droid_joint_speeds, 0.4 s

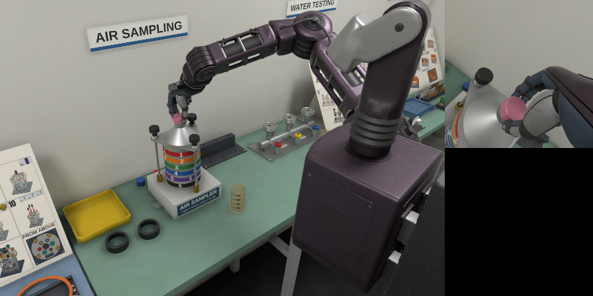R joints 123 19 -117 94 82 -66 84, 566 -21 1058, 1 0 -100, 99 -12 1, 28, tips 13 18 104, 20 59 105, 5 59 105, -9 36 47, -18 35 43. Torso joints 625. Base. Camera -105 468 1487, 60 -59 -54, -69 -72 1

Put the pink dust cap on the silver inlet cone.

[-0.01, 0.00, 0.00, 0.00, -0.01, 0.00, 0.00, 0.56, -0.005, -0.064, 0.016, 0.005, 0.041, 0.008, 0.000, 0.036, 0.010, 0.000, 0.000, 0.000, 0.000, 0.000, 0.000, 0.000, 0.000, 0.000, 0.000]
